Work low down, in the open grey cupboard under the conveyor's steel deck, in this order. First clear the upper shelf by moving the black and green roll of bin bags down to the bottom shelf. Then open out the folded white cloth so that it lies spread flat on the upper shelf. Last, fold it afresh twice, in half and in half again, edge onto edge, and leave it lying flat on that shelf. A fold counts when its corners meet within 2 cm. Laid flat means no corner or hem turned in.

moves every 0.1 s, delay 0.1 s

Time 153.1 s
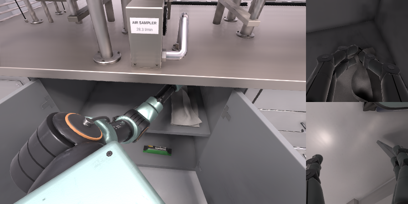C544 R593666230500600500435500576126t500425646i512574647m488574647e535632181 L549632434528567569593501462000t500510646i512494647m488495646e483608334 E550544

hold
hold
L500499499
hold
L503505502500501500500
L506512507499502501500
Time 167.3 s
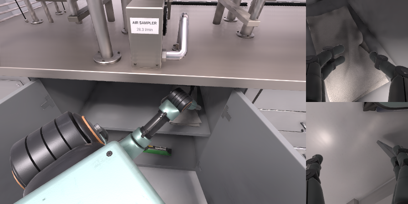C544 R593666230500600500435500576126t500425646i512574647m488574647e535632181 L550631384539570560580507441045t500532645i512469646m488470646e469627308 E550544

L520523481496511511500
L514522488497507506500
L508520495
L503516498
L501509499500500500500
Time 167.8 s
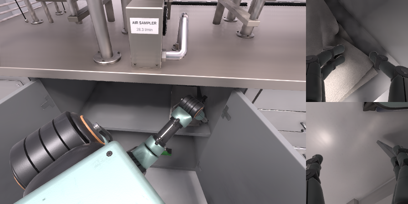C544 R593666230500600500435500576126t500425646i512574647m488574647e535632182 L558644377536578551569514429045t500532645i512469646m488470646e480628301 E550544

L500504500
hold
hold
hold
L498499500t500495500i500505500m500505500
L498499501
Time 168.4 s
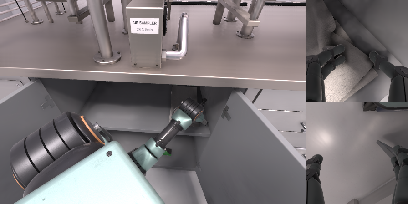C544 R593666230500600500435500576126t500425646i512574647m488574647e535632181 L558646377536578551569514429045t500532645i512469646m488470646e480628300 E550544

L497499502501500501500t500495500
L498499502t500495500i500505500m500505500
L498499502501500501500t500495500i500505500
L498499502502500502500t500495500m500504500
L498500502502500502500t500495500i500505500m500504500
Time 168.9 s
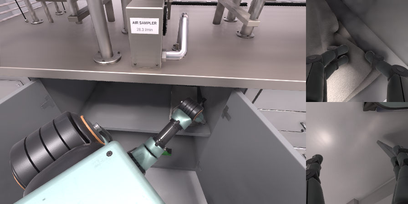C544 R593666230500600500435500576126t500425646i512574647m488574647e535632182 L557646378535578552569516429030t500524645i512477646m488476646e479628300 E550544

L498500502502500502500t500495500i500504500m500504500
L497499502503500502500t500495500i500504500m500504500
L498499501503500503500t500495500i500505500m500504500
L498499501504500503500t500495500m500504500
L498499502504500504500t500495500i500505500m500504500
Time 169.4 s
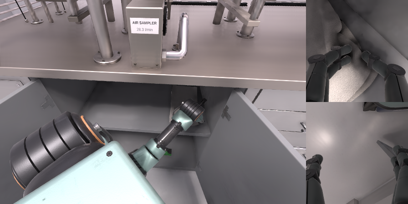C544 R593666230500600500435500576126t500425646i512574647m488574647e535632182 L556646379531577555568523430017t500517645i512483646m488482646e480629299 E550544

L498500501503500503500t500495500i500505500m500504500
L499500500502500502500t500495500m500504500
Lt500495500i500505500m500504500
L500499500t500495500i500505500m500504500
Lt500494500i500505500m500505500
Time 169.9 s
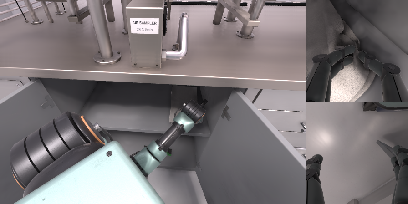C544 R593666230500600500435500576126t500425646i512574647m488574647e535632182 L556646380529576559567528431006t500510646i512489647m488486647e482629297 E550544

Lt500494500i500505500m500505500
Lt500493500i500506500m500506500
Lt500497499i500506499m500507499
Li500508499m500508499
Lt500491496i500506497m500506497
L500498500t500482491i500512494m500512494
L500494500t500473486i500517491m500518491
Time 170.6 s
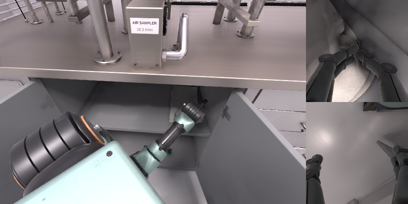C544 R593666230500600500435500576126t500425646i512574647m488574647e535632182 L556646380528576559567528431000t500508647i512494648m488489648e482629298 E550544

L500489500t500472484i500520489m500521490
L499486500
L500488500
L500494499
hold
